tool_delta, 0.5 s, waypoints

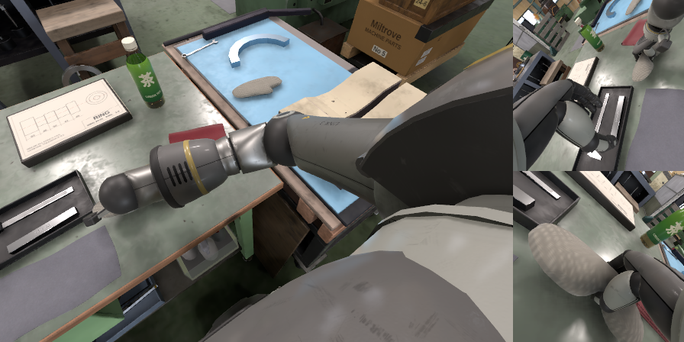R -293 555 276, 0 100 0, -48 0 88, 1, tips 15 39 99, 17 50 103, 3 55 104, -11 55 103, -24 58 92. L -479 368 97, 0 100 0, -7 0 -100, 46, tips 13 -10 104, 18 -68 105, 3 -69 105, -10 -69 102, -23 -71 92. Camera 1307, 0 84 54, 100 0 0

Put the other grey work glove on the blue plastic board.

R490481414500500500511t498491504i500500501m500502502r500495500l500494500 L500500500500500500501t500500500i500500500m500500500l500500500
